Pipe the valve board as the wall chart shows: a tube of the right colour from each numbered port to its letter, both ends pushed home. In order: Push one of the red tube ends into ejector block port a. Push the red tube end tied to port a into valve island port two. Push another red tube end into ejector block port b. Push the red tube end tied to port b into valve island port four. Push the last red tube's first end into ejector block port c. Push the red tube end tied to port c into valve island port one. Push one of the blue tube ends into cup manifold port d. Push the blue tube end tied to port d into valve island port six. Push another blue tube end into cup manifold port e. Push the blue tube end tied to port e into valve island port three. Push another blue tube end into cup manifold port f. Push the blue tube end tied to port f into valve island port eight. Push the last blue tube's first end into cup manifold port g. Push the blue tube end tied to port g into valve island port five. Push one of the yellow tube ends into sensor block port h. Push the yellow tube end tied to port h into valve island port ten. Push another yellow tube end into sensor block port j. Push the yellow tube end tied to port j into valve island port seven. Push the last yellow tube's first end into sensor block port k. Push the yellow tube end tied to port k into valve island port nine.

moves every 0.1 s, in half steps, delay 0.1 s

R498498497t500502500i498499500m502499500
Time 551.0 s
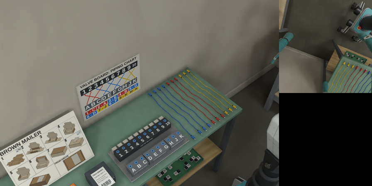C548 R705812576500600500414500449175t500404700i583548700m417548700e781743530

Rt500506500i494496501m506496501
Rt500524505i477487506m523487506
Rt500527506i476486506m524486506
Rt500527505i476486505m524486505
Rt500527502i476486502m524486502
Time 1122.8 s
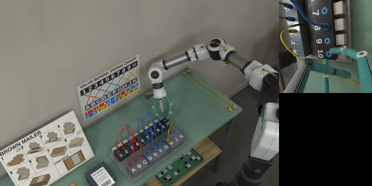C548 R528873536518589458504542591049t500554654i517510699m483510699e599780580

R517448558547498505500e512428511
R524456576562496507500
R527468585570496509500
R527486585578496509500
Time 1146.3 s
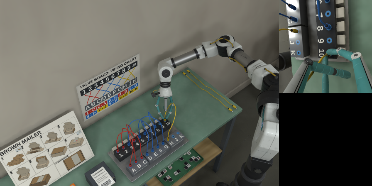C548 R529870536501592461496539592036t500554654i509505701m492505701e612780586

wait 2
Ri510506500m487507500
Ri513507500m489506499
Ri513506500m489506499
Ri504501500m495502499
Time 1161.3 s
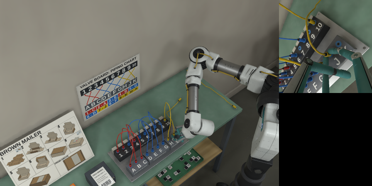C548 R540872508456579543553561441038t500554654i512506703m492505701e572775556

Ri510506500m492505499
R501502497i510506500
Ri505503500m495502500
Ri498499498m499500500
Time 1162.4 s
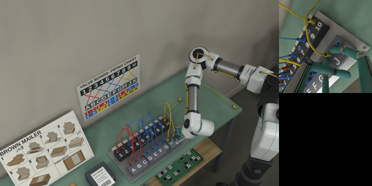C548 R539873508456579542554561441048t500554654i517510700m484510700e572775556

R497476507481500479500
R499478506480500477500
R498478504481500479500
R497480502485498481500
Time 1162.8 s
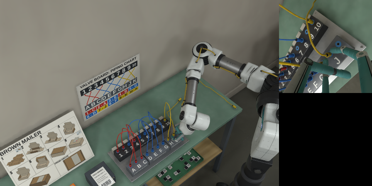C548 R540870508466588534560548436048t500554654i517510700m484509700e579770565

R498486501489498488500
hold
R501496497498500497500
hold
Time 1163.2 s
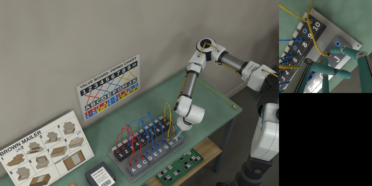C548 R540869508472592528563540434048t500554654i517510700m484510700e581769567

hold
hold
Ri490494499m508495499
hold
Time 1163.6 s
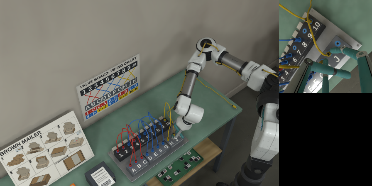C548 R540868508473592528564539433048t500554654i517510700m484509700e581769567

Ri492496500m507496500
hold
Rm502499500
Ri497499499m504498499
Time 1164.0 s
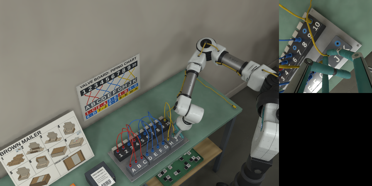C548 R540868508473592528564539433036t500554654i509505700m491505700e581769567

Ri496499499m505498499
Ri495499498m506498498
Ri494499498m507498497
Ri493499498m508498497
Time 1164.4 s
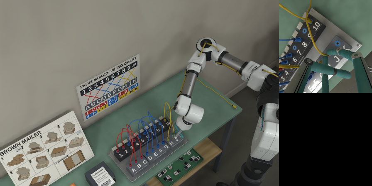C548 R540868508473592528564539433035t500554654i509504700m491504700e581769567

hold
hold
R499502498
R499506498
R498508497
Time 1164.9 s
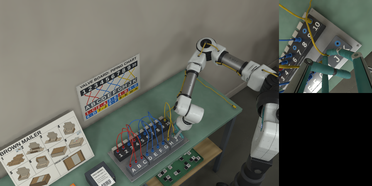C548 R540869508473592528564539433035t500554654i509504700m491504700e581769567

R498510497i497502500m502502500e499502498
R498508497i496505500m502504500e499500498
R501508497i494506499m503506500
R502510496i493508499m504507500
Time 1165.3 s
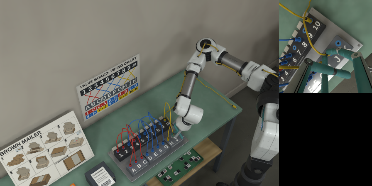C548 R539869508473592528564539433035t500554654i509502700m492503699e581769567

R502512496i492509499m505508500
R502512496500500500500i492509500m508507500
R503514498
R503516498
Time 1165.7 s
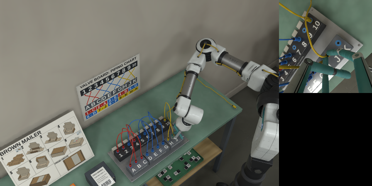C548 R539870508473592528563539433037t500554654i508506699m491507700e581770566

hold
R502512496
hold
hold
R502506499
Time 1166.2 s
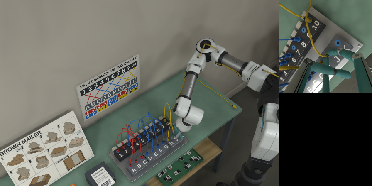C548 R539870508473592529563540433037t500554654i509506700m491506700e580770566

R502500499i498497500m502496499
Ri497495499m503494498
R501500497i496493498m504492497
Ri495495498m506495497
Ri494498498m507498498
